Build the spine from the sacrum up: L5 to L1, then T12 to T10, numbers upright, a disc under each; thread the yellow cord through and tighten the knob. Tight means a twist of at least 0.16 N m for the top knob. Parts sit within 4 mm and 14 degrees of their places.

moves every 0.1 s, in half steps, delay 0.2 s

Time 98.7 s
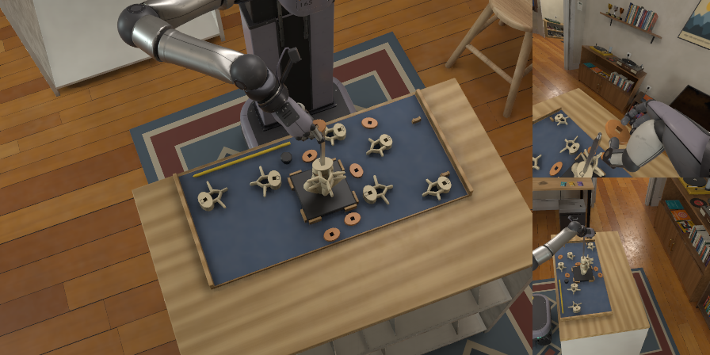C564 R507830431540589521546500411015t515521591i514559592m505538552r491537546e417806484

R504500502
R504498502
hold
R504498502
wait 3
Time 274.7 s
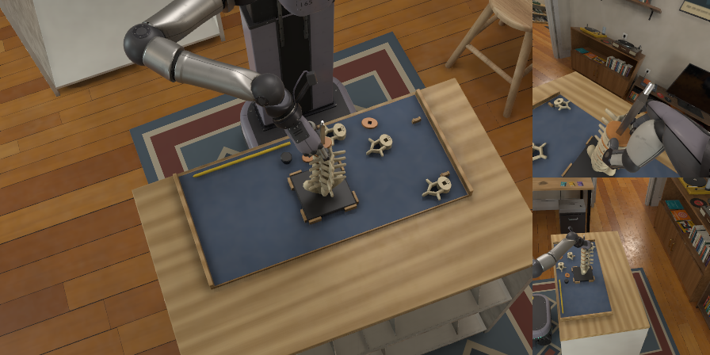C564 R511857436539589523534510407016t515520591i514558592m505538552r492536547e418818480

Rt498493500i499506500m500499502r500499502
Rt498494499m500499506r500499504
Rt499497499m500499507r500498506
Rt500500499m500499506r500499505
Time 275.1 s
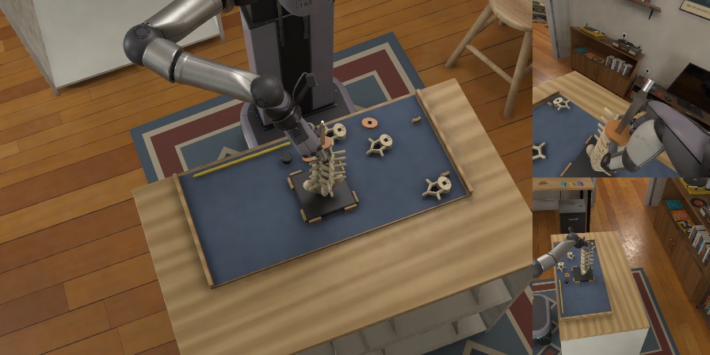C564 R511858435539589524534510406024t514514591i513564592m505537553r492535548e417818480

Rm500500504r500499504
R498494500t500501500r500500503
R492482496m500500503
R484462485
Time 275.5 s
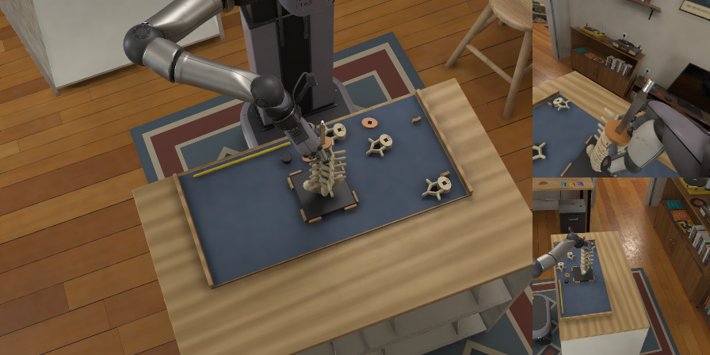C564 R511858436539589524534510407026t513513590i513565591m505536560r492534554e418818480

R477440469m500500501
R480420445500502500500
R495404416500508500500
R523396409500516500500
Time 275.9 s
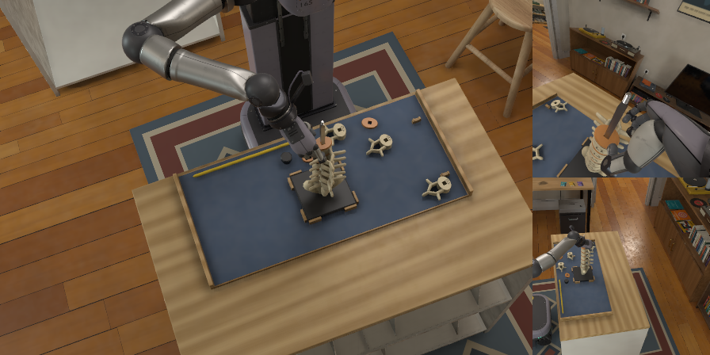C564 R508852432539589523534510406025t513513590i513565591m505536562r492534555e417817481

R558392428500528502500
R589400473500538504500
R609414528500548506500
R612438576500554508500
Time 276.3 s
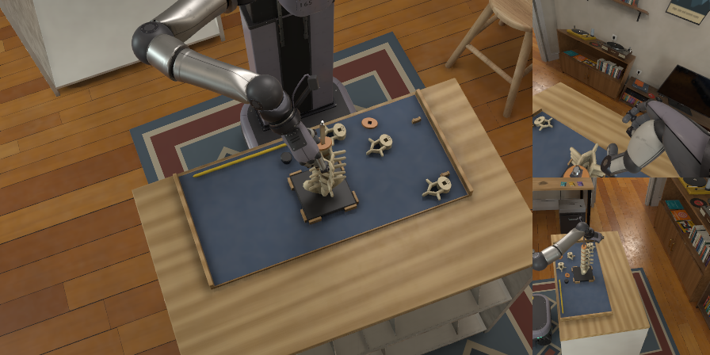C564 R512835419541589520525511404025t513513590i513565591m505536562r492534555e424810475

R604472609502558512500e586424487
R584514623500560514500e586434491
R558560622500562514500e582450491
R532598615498564514500e580464491
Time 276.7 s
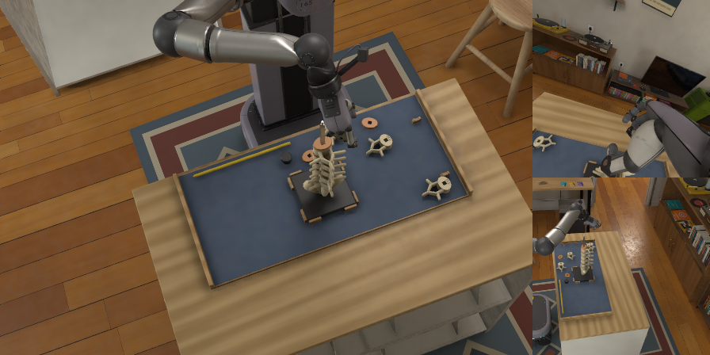C564 R529826430540591510496512401025t513513590i513565591m505536562r492534555e438798471

R508622608494566512500e580480487
R493634602492566508500
R483644597488566504500
R477644591486564500500
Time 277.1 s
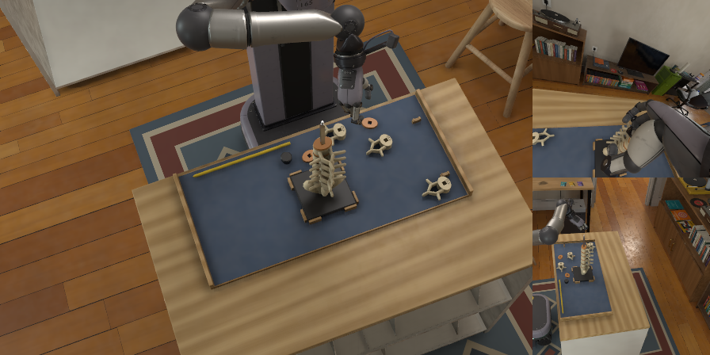C564 R534840448534594495461509408025t513513590i513565591m505536562r492534555e451791469

R473644585484564497500
R473644581484562495500e627540484
R473644577484562493500e632548492
R473646577486558494500
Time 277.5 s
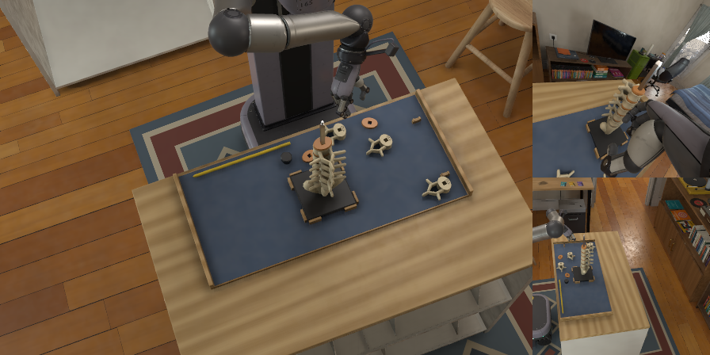C564 R530862461529593477432503427025t513513590i513565591m505536562r492534555e467793466

R473652577488556496500e630584504
R474652573492550498500e622588514
R476646565494542498500
R478630555496532498500
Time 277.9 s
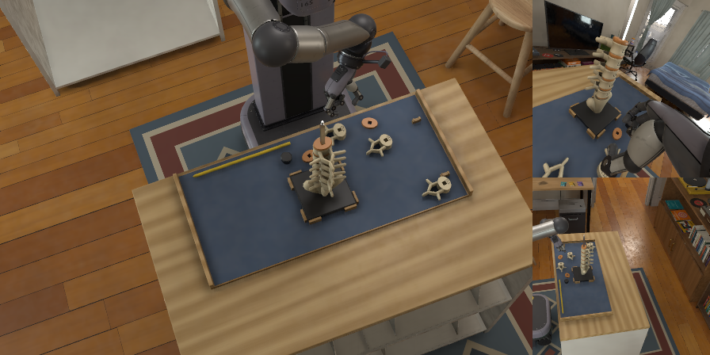C564 R526885473521590462412501452025t513513590i513565591m505536562r492534555e488803465

R485610542
R491584526
R496560514
R500540506
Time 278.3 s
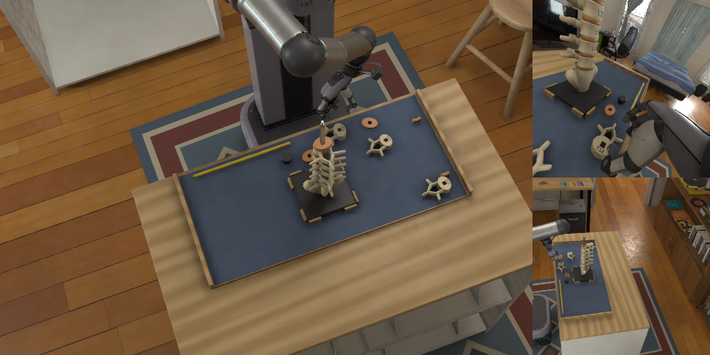C564 R522904481515589457406500467025t513513590i513565591m505536562r492534555e502817467

hold
R500514500
hold
hold
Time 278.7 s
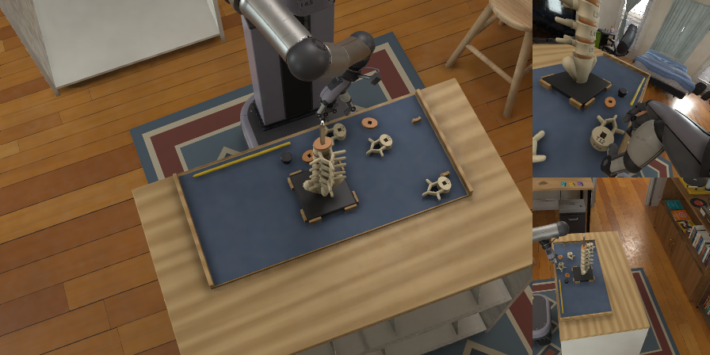C564 R522909482515589457405501468025t513513590i513565591m505536562r492534555e505823468

hold
hold
R500508500
R498510500
R498512500
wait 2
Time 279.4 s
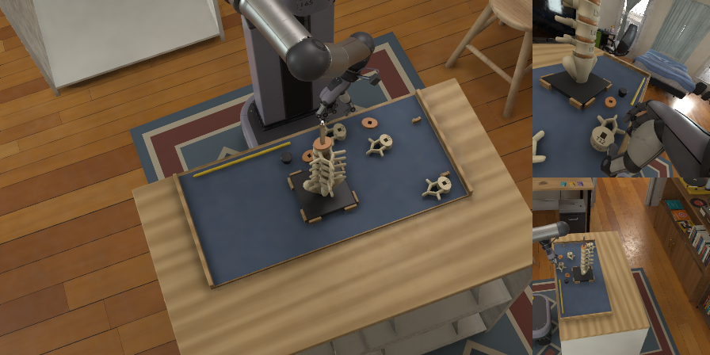C564 R522910481515589457405501467025t513513590i513565591m505536562r492534555e505823468

hold
R504522492500500502500
R509534484
R511546478502500502500
R511550480
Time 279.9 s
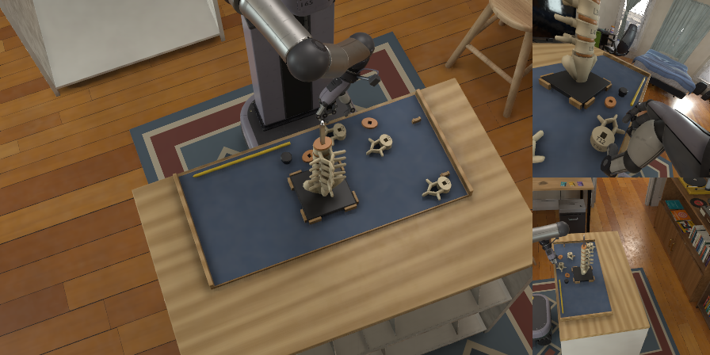C564 R522910481515589457405500468025t513513590i513565591m505536562r492534555e505823468

R507544482
R506538488500500500500
R504526492
R502518496
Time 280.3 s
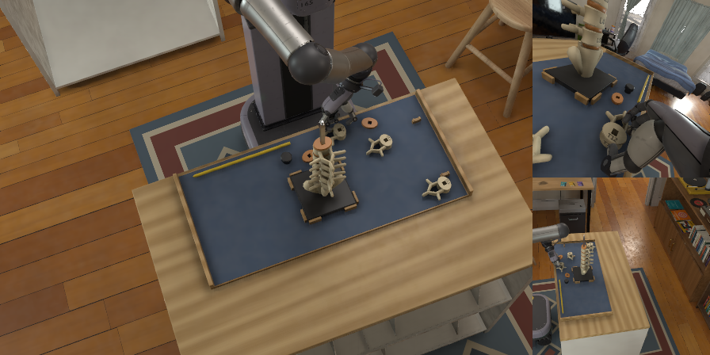C564 R523917478514589458405500468025t513513590i513565591m505536562r492534555e505827469

R502512498
hold
hold
hold
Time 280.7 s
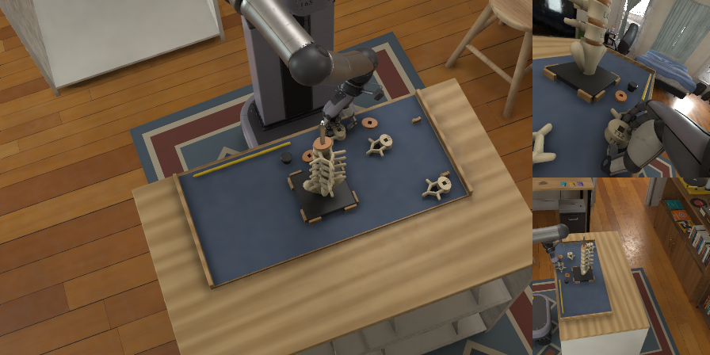C564 R524919477514589457405500468025t513513590i513565591m505536562r492534555e506829469

Rt501508500i501492500
R502508500i500497499
Rt501509498i502491497m500500499r500500499
R502508500t502515495i503485493m500500498r500500497
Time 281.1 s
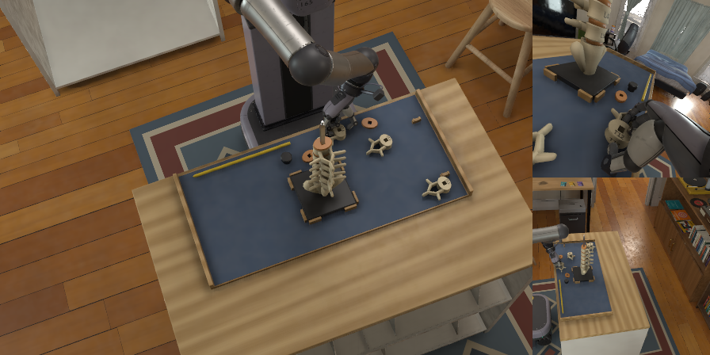C564 R524919477514589457405499468020t513516591i514562592m505536561r492534555e506829469

Rt502519492i504480490m500500497
R502508500t501515494i502485493
R502502498t501516494i502484494m500500497r500500498
R504492496t501515494i501485494r500500498
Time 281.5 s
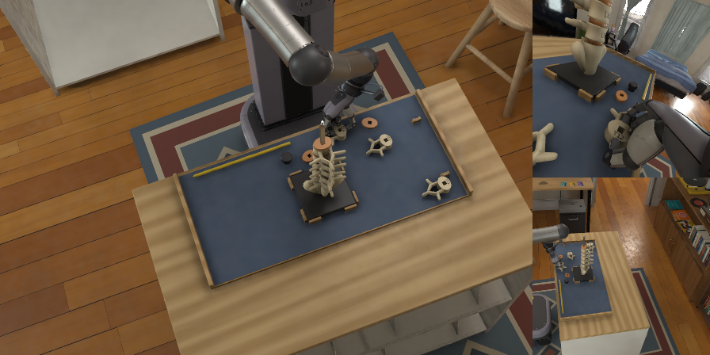C564 R524919477514589458405500468015t514521590i516559590m505536559r492534553e506829469

R508470488500498500500t501511496i502489497m500500497r500500498
R517446477500494500500t501509496i502491497r500500498
R532422451500486500500m500500498r500500498
R548408428500476500500m500500498r500500498
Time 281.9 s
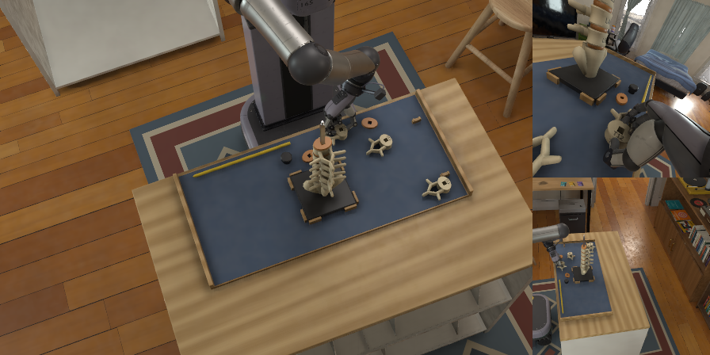C564 R525916475515589458406500467015t514521591i514559591m505536556r492534550e505827469

R563400408500466500500
R571398398500460500500
R574400392498454500500m500501499r500501499
R570402388498452500500t501510496i501489495
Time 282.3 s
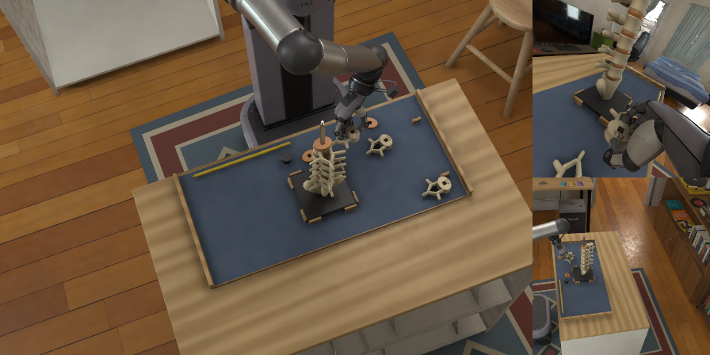C564 R533901464520590460411500455015t514521590i515559591m505536554r492534548e501814467

R562404384498448500500t501509497i501490496
R552402380498446500500t501511496i501488495r500501499
R536398375498444500500t501514494i502486494
R518396375500442498500t502516493i503484493
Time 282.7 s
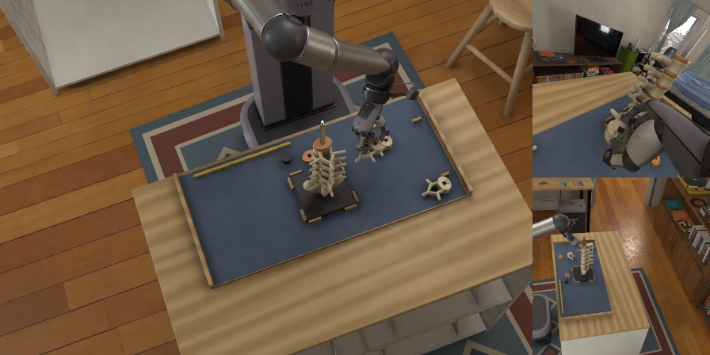C564 R544884446530590467425500433015t514521590i514559591m505537553r492535548e493801467

R496394376500440498500t502518492i504482491
R476392377500440498500t502521491i504480490
R458392379498440500500t502522490i502480489
R444394382498442500500t503524488i501478487
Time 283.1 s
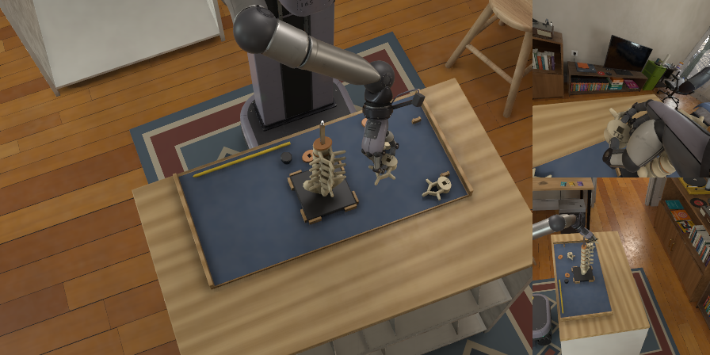C564 R547867427539590478450501414015t515521590i517559591m505537553r492536547e479793467

R423394395498442500500t503522489i503479489r500501500
R407394417498442500500t502518492i501483492m500501499r499501499
R389400456498444498500t502513495i500487495m500501498
R380408500498446498500t502512495i501489496m500501499
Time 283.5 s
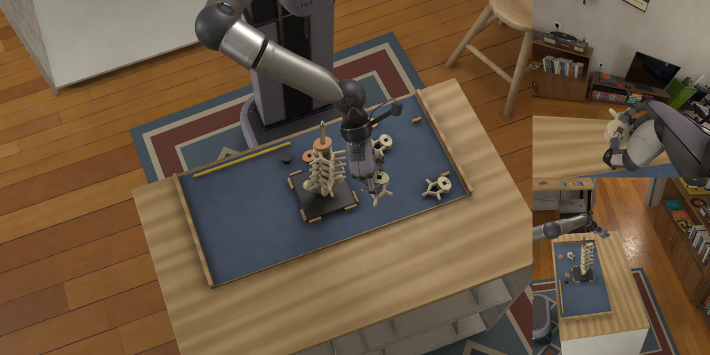C564 R538849409544590492479501402015t514521591i516559591m505537553r492536547e461790468

R382426550498448498500i502489496
R393444589498450500500t501514494i502487495m500500501r500500501
R410454609498456500500t501517493i502485493
R424464614500462502500t501519492i503483492m500499501
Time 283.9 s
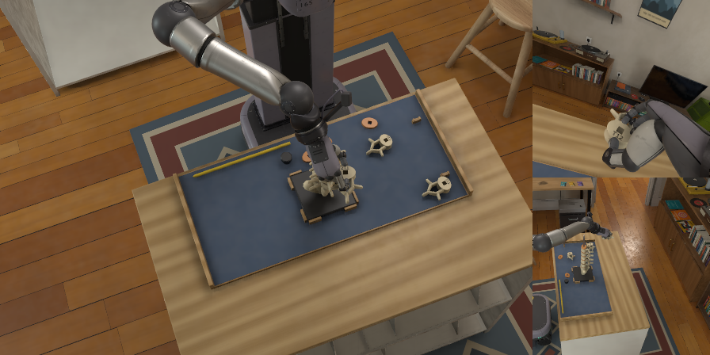C564 R519835409546589504508501400016t515520591i514559591m505539552r491537546e439793473

R445474604500470502500t502521490i504481490
R463480589500478502500t502523488i504479488
R482490563500486502500t502524488i504478488
R497498540502492502500
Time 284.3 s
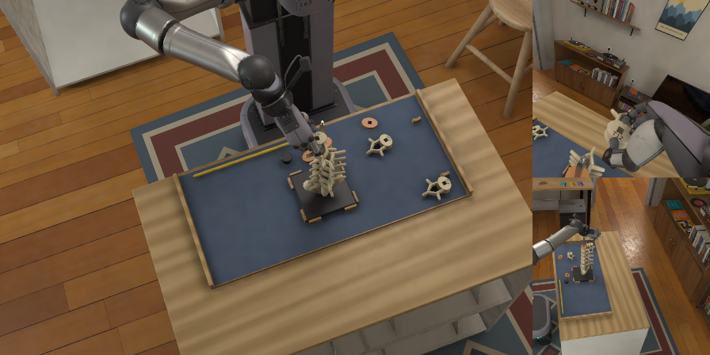C564 R507829425544589512527499404015t515521591i514559591m505538553r491537547e420800484

Rt502522489i502479489
Rt502518492i500483492m500501499r500500499
Rt502513494i500487494m500501498
Rt502511495i502489495m500500499
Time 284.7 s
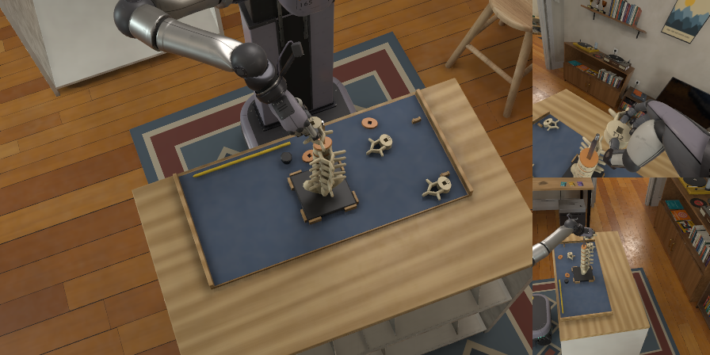C564 R506828432543589514532500405015t514521591i515559592m505538553r491537547e416802487

Ri502489496
hold
hold
hold
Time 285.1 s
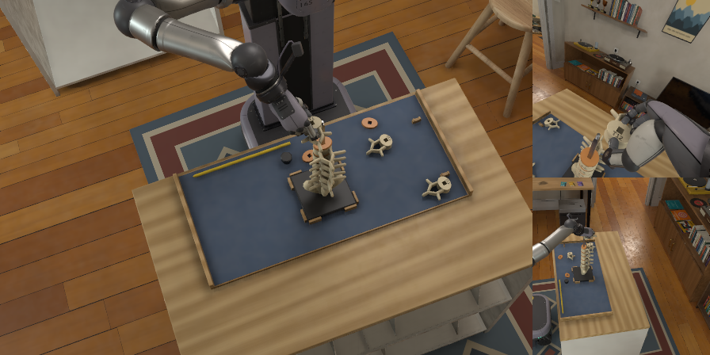C564 R506828432543589515532500405016t515520591i514559592m505538552r491537546e416802487

R502500502
R504496504
hold
hold
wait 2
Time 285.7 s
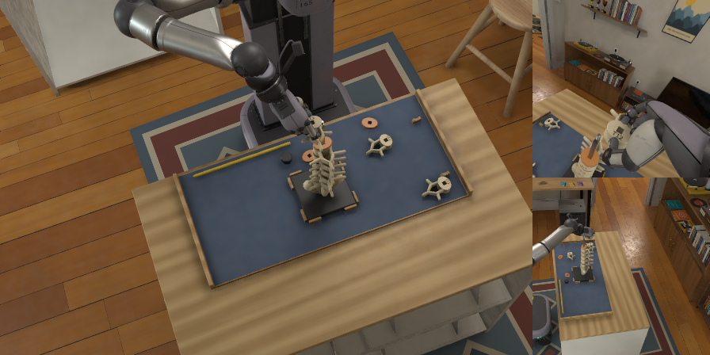C564 R506827432543589515532500405016t515520591i514559592m505538552r491537546e416802487

R504502502
R508502504498498500500
R512502508
R514504510498496500500
R514504510t500511496i502489495m500500501r500500501
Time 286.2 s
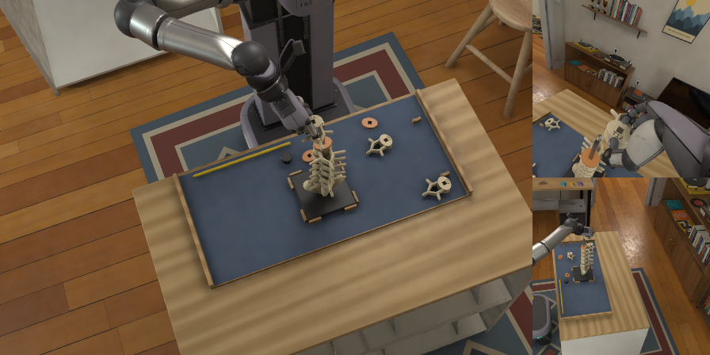C564 R506827432543589515532500405016t515520591i514559592m505538552r491537546e416802487

R516504511498498500500
R516502511498498500500
R516502513496498500500
R516502513496496502500
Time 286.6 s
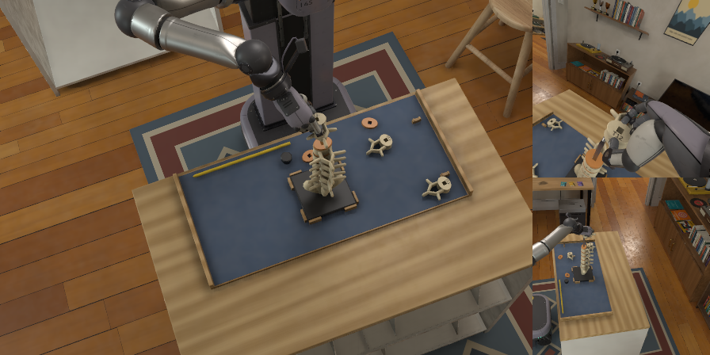C564 R508828434543589515534499406016t515520591i514559592m505538552r491537547e417801487

R516504513
R516504511
R514506510498498500500
R510508506
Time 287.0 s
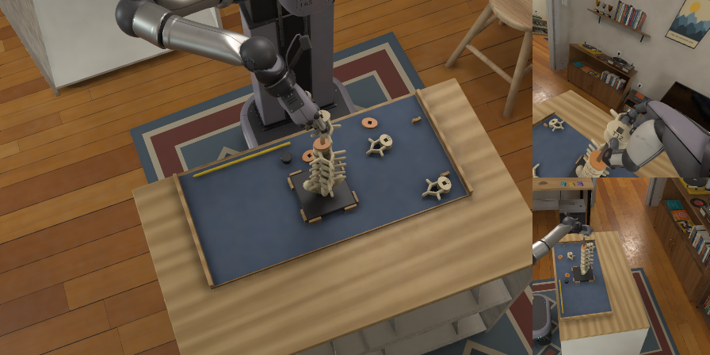C564 R510828435542590514535498406016t515520591i514559592m505538553r491537547e417801486

R506512504
R504516502
R504518502
R502516502
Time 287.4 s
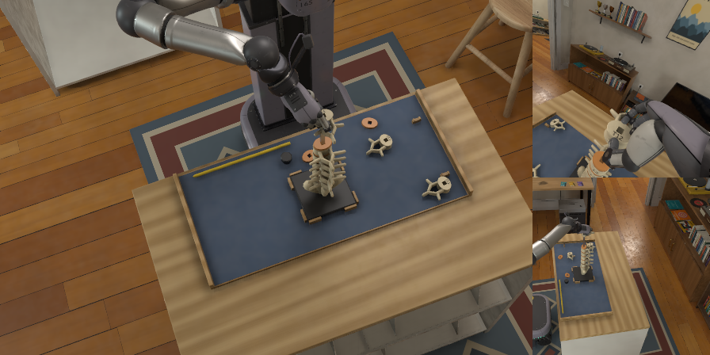C564 R512829436542590513536497407016t515520591i514559592m505538553r491537547e418800486

R502512502
hold
hold
hold
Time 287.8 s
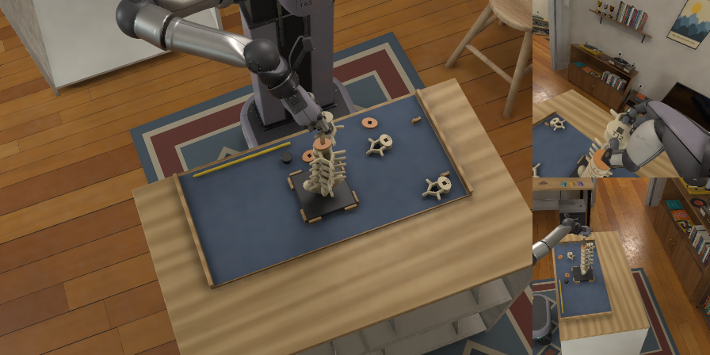C564 R512831436542590513536497407016t515520591i514559592m505538553r491537547e417801486

R504504500
R504510500
R506520502
R506534502
R506548504
